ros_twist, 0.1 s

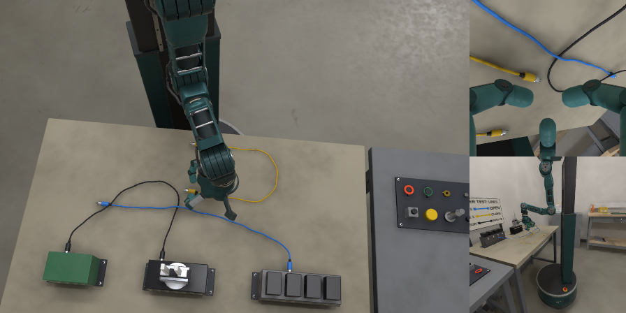R 283 -54 900, -19 -48 -86, -31 -80 52, 34, tips 0 -25 137, 22 13 137, -22 13 137. Base. Camera 617 -91 2020, -33 14 -93, 29 96 4

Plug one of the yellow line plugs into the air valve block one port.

twist: {linear: {x: 0.004, y: -0.001, z: -0.078}, angular: {x: 0.00, y: 0.00, z: 0.00}}
gripper: {position: 0.034}
thumb: {thumb_x: 0.000, thumb_y: 0.000, thumb_z: 0.000}
index: {index_x: 0.000, index_y: 0.000, index_z: 0.000}
middle: {middle_x: 0.000, middle_y: 0.000, middle_z: 0.000}
cmd_vel: {linear: {x: 0.000, y: 0.000}, angular: {z: 0.00}}
